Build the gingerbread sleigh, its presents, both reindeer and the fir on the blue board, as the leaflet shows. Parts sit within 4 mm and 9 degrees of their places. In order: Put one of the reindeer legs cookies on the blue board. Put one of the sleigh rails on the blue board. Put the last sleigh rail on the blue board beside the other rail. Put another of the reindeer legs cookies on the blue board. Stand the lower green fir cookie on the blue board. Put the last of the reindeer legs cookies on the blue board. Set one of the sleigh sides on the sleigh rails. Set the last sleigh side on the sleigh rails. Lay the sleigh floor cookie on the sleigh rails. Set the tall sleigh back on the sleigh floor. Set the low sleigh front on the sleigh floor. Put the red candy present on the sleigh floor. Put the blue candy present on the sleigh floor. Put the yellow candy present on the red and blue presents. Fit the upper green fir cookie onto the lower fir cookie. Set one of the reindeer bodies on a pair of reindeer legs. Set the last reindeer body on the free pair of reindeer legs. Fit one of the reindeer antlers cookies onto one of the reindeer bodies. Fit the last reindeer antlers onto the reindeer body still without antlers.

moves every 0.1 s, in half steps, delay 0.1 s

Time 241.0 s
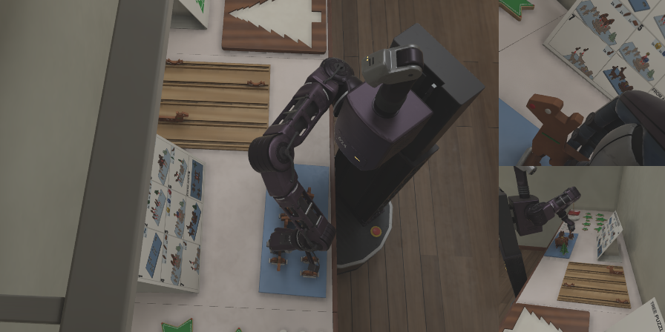C568 R516850325501600500401501514004t513530604i520546606m505547605r492535549l482534545e508764365

Rt501508498
Rt501506498i499496498m500497499
R502500501497500503500t501505499i499497499m500498499l501500500
R502500501495500503500r500500501l501500501
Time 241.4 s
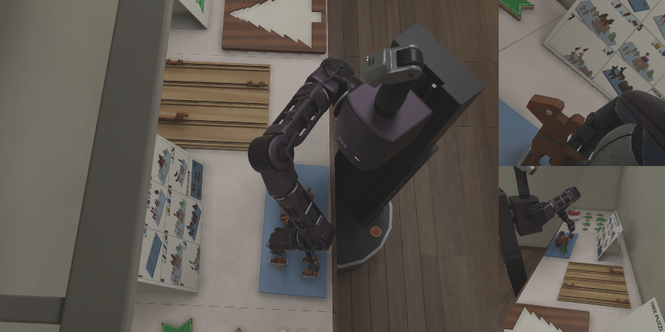C568 R516850325501600500401501514004t512530604i520546605m505547605r491536548l482535543e508764365

R503500503493500505500
R503502503493500505500i500497499
R503504503496500505500t500504499r500500501l500499501
R502508501496500505500t500503499m500499500r500499501l500499502
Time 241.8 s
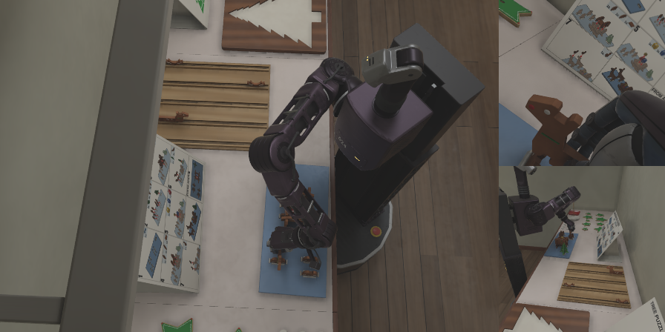C568 R516850325498600495401498514005t513530605i520546606m505547605r491536549l482535544e508764365

R503512500i500498499r500499502
R503518500t500502499r500499502l500500502
R503520500i500499500r500500502
R503520500
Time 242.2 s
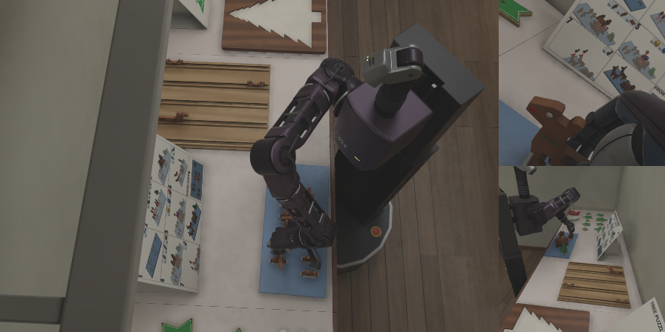C568 R517853325496600494401497514005t512529604i520546605m506548605r491534551l482534546e509765364

R501520498t501506498i499497499m500498499
R500518500t501507498r500500499l501500499
R502512501m500497499
Rt501507499i499496499r500500498
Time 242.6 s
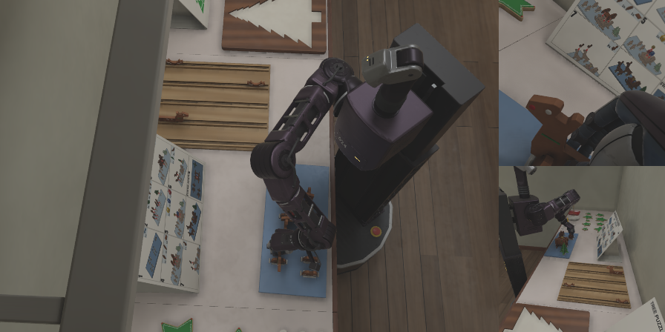C568 R517857325496600494401497514004t512529604i520546605m506547605r491535552l482534547e509769363

Rt501509498m499496499r500500498l500500498
Ri499495498m499496498
Rt501505499i499497499m500497499
Rt500501500i500499500m500499500r500500501l500500501
Rt500498500i500502500m501502500
Rt500497500i500504500m500504500
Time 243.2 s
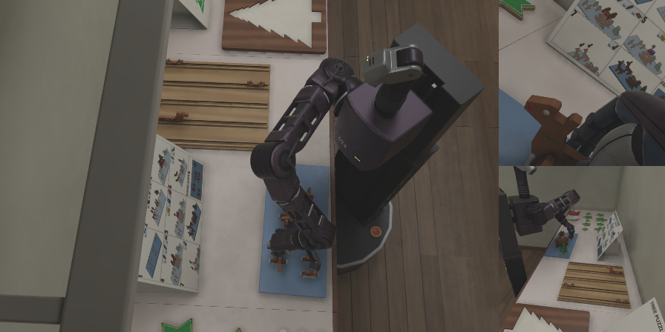C568 R517857325496600494401497514005t512529605i520547606m506548605r492535550l482534545e509769363

Rt500495500i500507500m500506500
R501500498t500494500i500508500m500507500r500500502l500500501
Rt500497500r500499504
Rm500502500l500500501
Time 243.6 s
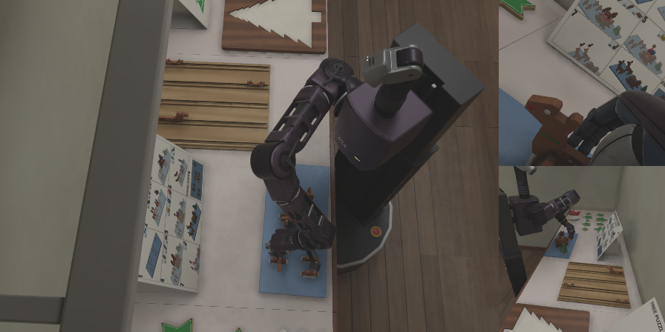C568 R517857325496600494401497514017t512524605i520554606m506554605r492534551l482534546e509769363

Ri500501500l500500501
Rr500500502l500500501
R502494501l500500501
R503472503l500500501
R500452506l500500501
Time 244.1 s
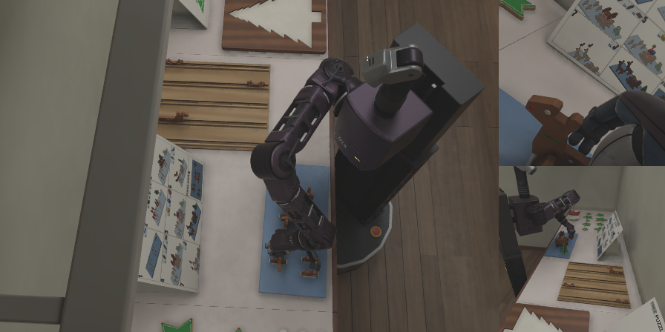C568 R517857325496600494401497514019t512524605i520556606m506555605r492534555l481534547e509769363

R489452522500492500500l501499502
R472464542501484498500l501499502
R452474564503474500500e434472567
R437476578502466501500e429466584
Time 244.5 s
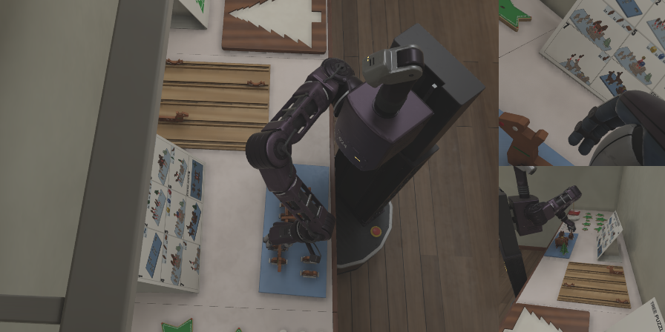C568 R514848329497600494400497508019t512524605i520556606m506555605r492534556l482533549e505761368

R434478585502464501500e437456594
R435478587502464501500e438462608
R437480588503464500500
R437484591503462500500
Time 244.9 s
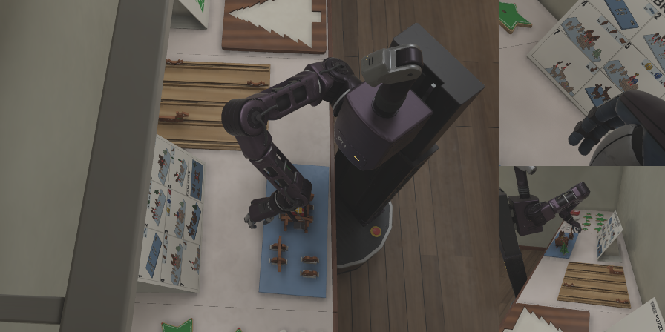C568 R501844346497600494401497483019t512524605i520556606m506555605r492534556l482533550e491754387

R438486589502462501500e455490652
R438488589502462501500e460516680
R437490591503464500500e473540705
R435494592504464501500e497554710
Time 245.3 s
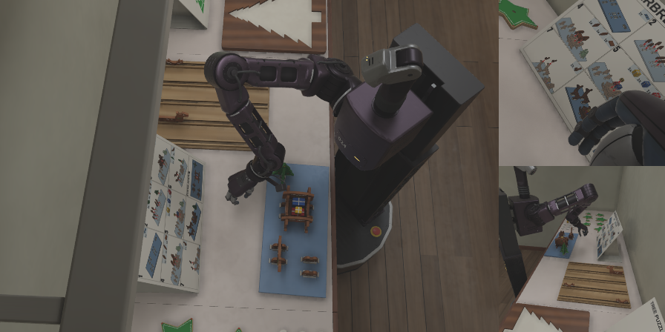C568 R488841365499600495410497457019t512524605i520556606m506555605r492534556l482533550e481752419

R435494592503462503500e527568712
R433494592502462501500e554582696
R434496591502462501500e573590669
R434498588503462503500e575590630
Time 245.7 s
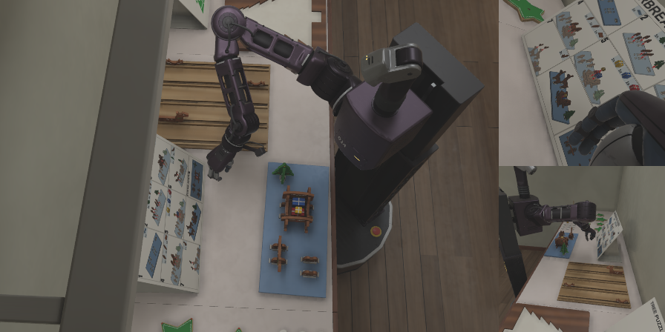C568 R474839384500600496424498435019t512524605i520556606m506555605r492534556l482533550e485766462

R435498587503462503500e572582594
R434500588502462501500
R432504590502460501500
R431506591503460503500
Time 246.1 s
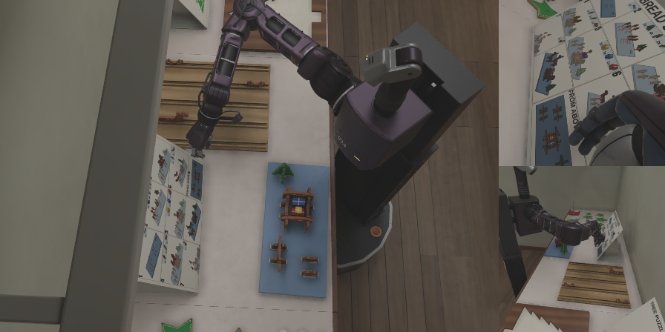C568 R460839403500600497444498417019t512524605i520556606m506555605r492534556l482533550e499782483

R431508591504460501500
R431510588504460501500
R432516584503462503500
R437526581503464503500
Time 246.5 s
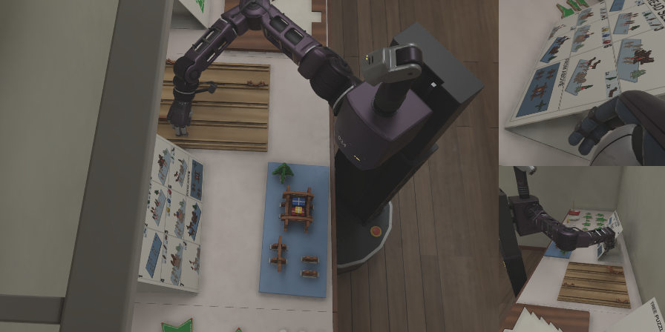C568 R445841422501600498469499405019t512524605i520556606m506555605r492534556l482533550e501784485

R442540579502466501500
R449552570502468501500
R468560543502480504500
R483556520502490504500
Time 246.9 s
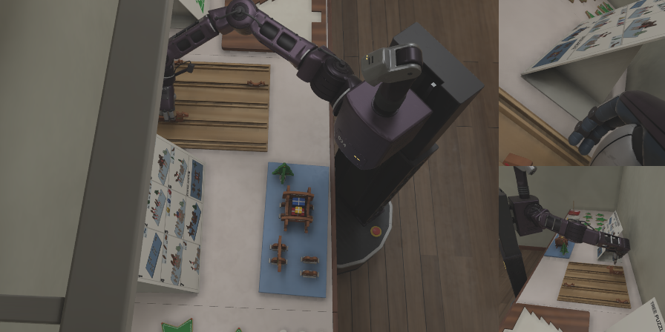C568 R433849439501600499492499400019t512524605i520556606m506555605r492534556l482533550e491780475

R496534507
Re503530503
Re508524509
Re508524509
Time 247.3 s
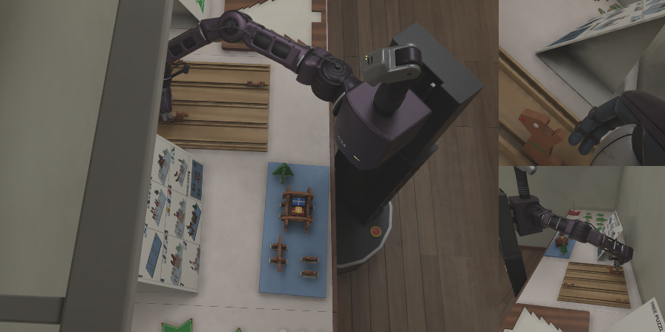C568 R431857441499600499497499400019t512524605i520556606m506555605r492534556l482533550e488783470

Re506524508
R501498498
Re506526508
R503498497
Re508526509
Re512530513
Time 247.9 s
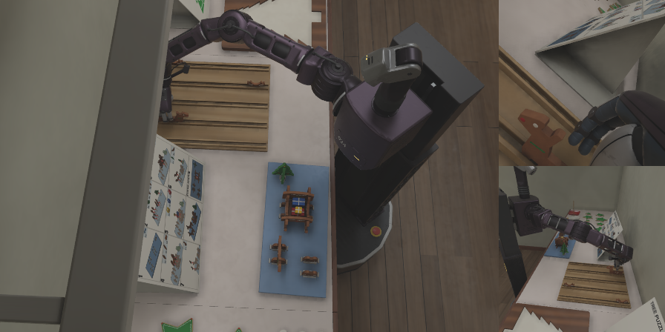C568 R431857441499600500497500400019t512524605i520556606m506555605r492534556l482533550e488783470

hold
R503496500500500500500
R503508497
R503526500
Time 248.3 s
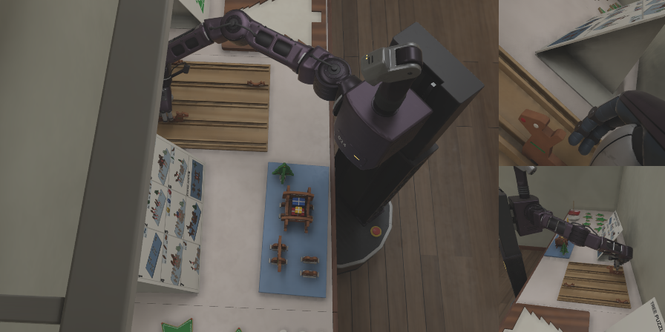C568 R431857441499600500497500400019t512524605i520556606m506555605r492534556l482533550e489787472

R503534500e494524489
R503532500e495524490
R503522500e498518493
hold
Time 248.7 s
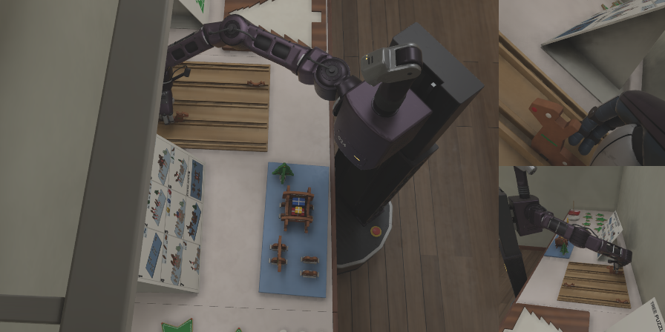C568 R431863442500600500497500400019t512524605i520556606m506555605r492534556l482533550e488790470

hold
hold
Rt500506500i500494500m500495500
hold
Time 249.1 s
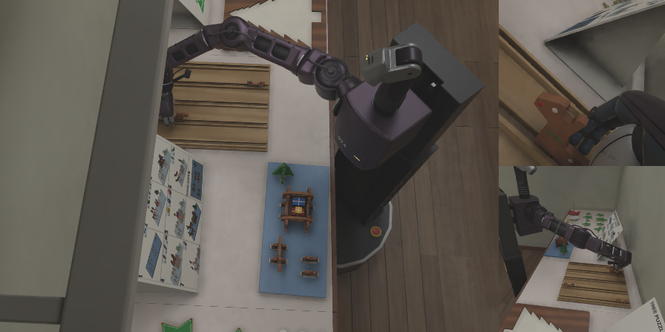C568 R431864442499600500497500400019t512524605i520556606m506555605r492534556l482533550e488791470

Rt500506500i500493500m500495500
Rt500503499i499497499m499498499
Rt501509497i499495498m499496498r500500499l500500499
Rt500504499i499497499m500498499l501500500
